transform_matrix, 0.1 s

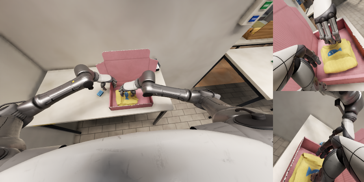R 451 16 123, 2 13 -99, 22 97 13, 53, tips 13 16 134, 25 86 136, 7 86 135, -12 86 131. L 535 148 124, -1 3 -100, -36 93 3, 54, tips 13 -16 134, 25 -86 135, 6 -86 135, -11 -87 131. Base. Camera 122 -8 723, 51 -7 -86, -13 -99 0
right matrix: -0.976 0.218 0.023 0.451 0.219 0.967 0.127 0.016 0.005 0.129 -0.992 0.123; gripper: 0.053; thumb: 0.013 0.016 0.134; index: 0.025 0.086 0.136; middle: 0.007 0.086 0.135; ring: -0.012 0.086 0.131
left matrix: -0.934 -0.357 -0.008 0.535 -0.357 0.933 0.034 0.148 -0.005 0.035 -0.999 0.124; gripper: 0.054; thumb: 0.013 -0.016 0.134; index: 0.025 -0.086 0.135; middle: 0.006 -0.086 0.135; ring: -0.011 -0.087 0.131
base: 0.000 0.000 0.000

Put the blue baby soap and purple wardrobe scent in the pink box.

right matrix: -0.960 0.280 0.026 0.459 0.282 0.955 0.094 -0.022 0.002 0.097 -0.995 0.126; gripper: 0.059; thumb: 0.012 0.013 0.134; index: 0.025 0.088 0.136; middle: 0.006 0.088 0.135; ring: -0.012 0.089 0.131
left matrix: -0.908 -0.420 -0.007 0.534 -0.420 0.908 0.019 0.169 -0.001 0.020 -1.000 0.126; gripper: 0.072; thumb: 0.011 -0.006 0.133; index: 0.025 -0.096 0.135; middle: 0.006 -0.096 0.135; ring: -0.011 -0.096 0.131
